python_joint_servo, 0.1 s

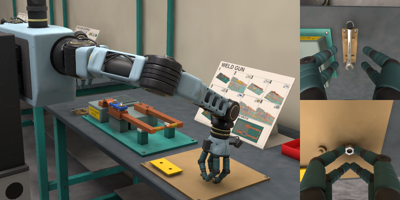R joints 90 79 -117 88 -85 72 -71, 381 -479 19, -17 4 -98, -20 -98 0, 13, tips 19 -15 131, 19 14 131, -19 7 128, -19 -7 128. L joints 107 79 -116 101 -91 79 105, 448 424 130, 3 3 -100, 11 99 3, 49, tips 19 33 131, 19 -32 131, -19 -32 131, -19 33 131. Torso joints 765. Base. Camera -524 -1290 611, 60 75 -27, 78 -63 1
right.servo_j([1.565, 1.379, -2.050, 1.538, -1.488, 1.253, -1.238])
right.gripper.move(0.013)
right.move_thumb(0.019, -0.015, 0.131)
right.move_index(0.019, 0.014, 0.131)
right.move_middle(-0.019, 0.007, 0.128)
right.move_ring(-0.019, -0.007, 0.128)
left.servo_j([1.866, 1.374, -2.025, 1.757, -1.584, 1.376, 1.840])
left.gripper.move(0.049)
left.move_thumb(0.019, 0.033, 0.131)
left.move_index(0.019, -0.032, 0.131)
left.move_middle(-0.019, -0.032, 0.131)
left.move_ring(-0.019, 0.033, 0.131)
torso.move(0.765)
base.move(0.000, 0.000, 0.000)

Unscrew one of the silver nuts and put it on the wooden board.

right.servo_j([1.563, 1.378, -2.051, 1.538, -1.490, 1.249, -1.236])
right.gripper.move(0.020)
right.move_thumb(0.019, -0.020, 0.131)
right.move_index(0.019, 0.018, 0.131)
right.move_middle(-0.019, 0.011, 0.128)
right.move_ring(-0.019, -0.011, 0.128)
left.servo_j([1.866, 1.373, -2.025, 1.757, -1.583, 1.376, 1.839])
left.move_index(0.019, -0.033, 0.131)
left.move_middle(-0.019, -0.033, 0.131)
